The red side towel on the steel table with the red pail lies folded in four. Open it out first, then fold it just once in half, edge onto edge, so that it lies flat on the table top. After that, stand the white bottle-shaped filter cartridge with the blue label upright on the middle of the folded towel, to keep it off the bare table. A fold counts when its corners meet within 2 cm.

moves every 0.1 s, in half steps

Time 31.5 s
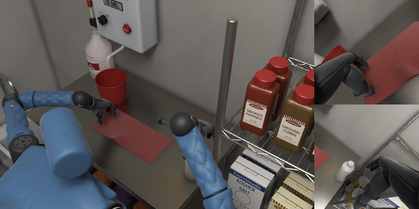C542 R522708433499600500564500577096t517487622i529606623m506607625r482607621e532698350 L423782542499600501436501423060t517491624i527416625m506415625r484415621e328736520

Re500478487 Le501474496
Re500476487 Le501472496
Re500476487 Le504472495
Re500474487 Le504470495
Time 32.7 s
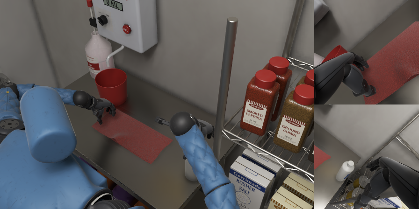C542 R522708433500600500564500577096t517487622i529606623m506607625r482607621e532682342 L423782542499600501436501423060t517491624i527416625m506415625r484415621e330718517

R497494497e500486497 L498496499e504486498
Re500488497 Le504488498
R500496497
Re500492500 Le503492500
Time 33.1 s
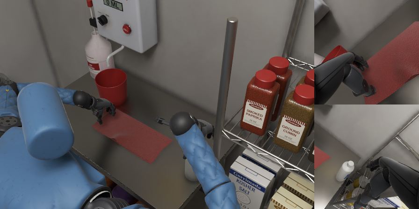C542 R522708433499600500564500577096t517487622i529606623m506607625r482607621e532680341 L422782542499600501436501423060t517491624i527416625m506415625r484415621e331715517

L498494499
hold
hold
hold
L498496499
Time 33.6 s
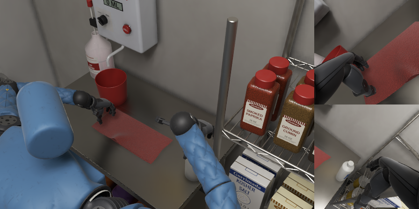C542 R522708433499600500564500577096t517487622i529606623m506607625r482607621e532679341 L423782542499600501436501423060t517491624i527416625m506415625r484415621e331714517

Re497488497
Re492478494
Re489472491
Re486470491
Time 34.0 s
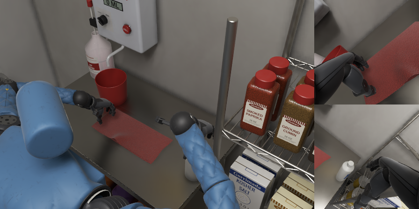C542 R522708433499600500564500577096t517487622i529606623m506607625r482607621e530675339 L422782542499600501436501423060t517491624i527416625m506415625r484415621e331714517

Re485470493
Re485470493
Re482466493
Re481464495
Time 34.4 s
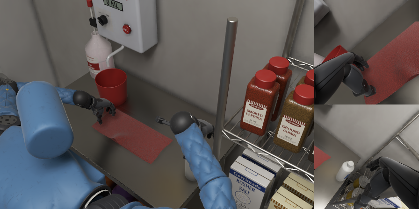C542 R522708433499600500564500577096t517487622i529606623m506607625r482607621e527668337 L422782542499600501436501423060t517491624i527416625m506415625r484415621e331714517

Re481464495
Re478462495
Re475462495
Re473460498
